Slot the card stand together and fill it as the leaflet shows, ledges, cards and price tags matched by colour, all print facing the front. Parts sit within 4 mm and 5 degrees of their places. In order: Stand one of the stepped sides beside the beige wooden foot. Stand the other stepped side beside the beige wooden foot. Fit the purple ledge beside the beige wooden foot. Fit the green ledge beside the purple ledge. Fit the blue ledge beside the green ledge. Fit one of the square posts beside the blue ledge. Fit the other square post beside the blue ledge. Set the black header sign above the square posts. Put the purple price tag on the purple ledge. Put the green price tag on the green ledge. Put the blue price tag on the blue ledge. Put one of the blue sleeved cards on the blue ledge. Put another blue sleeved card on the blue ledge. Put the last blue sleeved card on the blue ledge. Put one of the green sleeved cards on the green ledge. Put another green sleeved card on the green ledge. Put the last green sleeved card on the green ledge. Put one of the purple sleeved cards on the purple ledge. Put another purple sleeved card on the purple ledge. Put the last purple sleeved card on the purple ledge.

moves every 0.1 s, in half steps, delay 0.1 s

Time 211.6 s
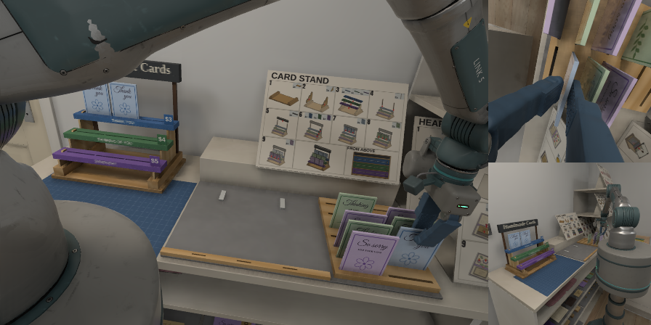C527 R600597361501600506513494599011e526477329

hold
hold
R498498498500500500489
hold
hold
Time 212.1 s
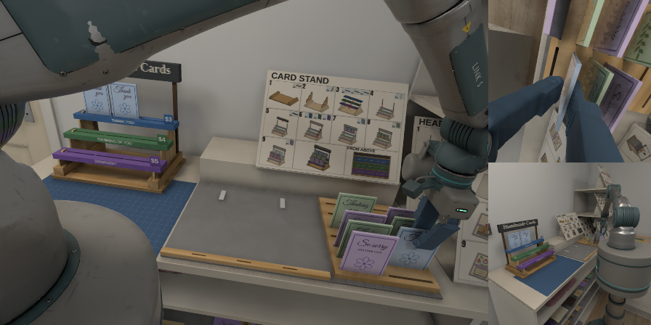C527 R600598360501600506513494599011e527477329

R497496496
hold
hold
hold
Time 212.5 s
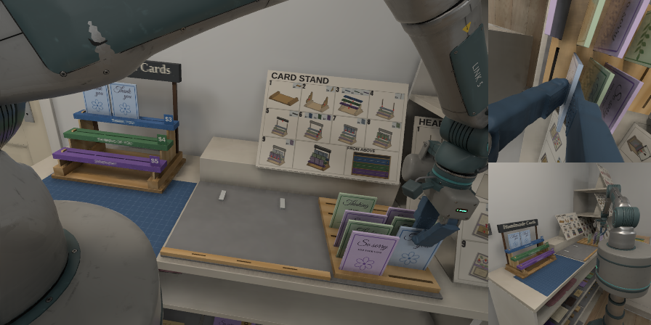C527 R600598360501600506513494599003e527477329

R498488498
R497474496
R497456496
R498442496
R499422496
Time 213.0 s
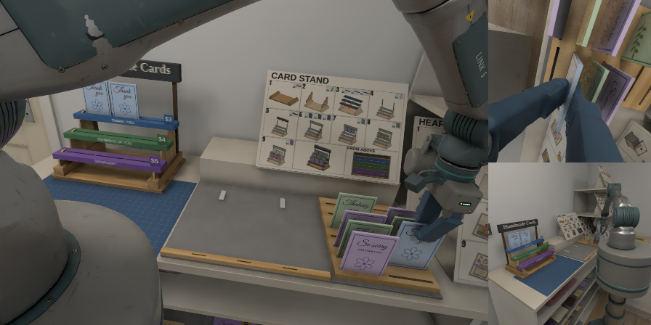C527 R600593360501600506513494599003e525474329

R499406494
R497394494
R492390497
R479392509498500500500
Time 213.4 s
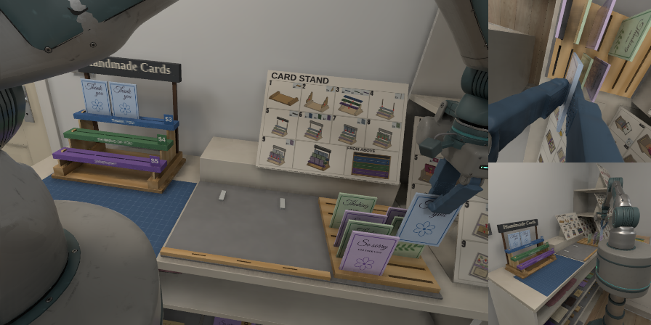C527 R600574359501600506513494599003e520464326

R460398521
R438416536
R421436545
R412458550498500502500
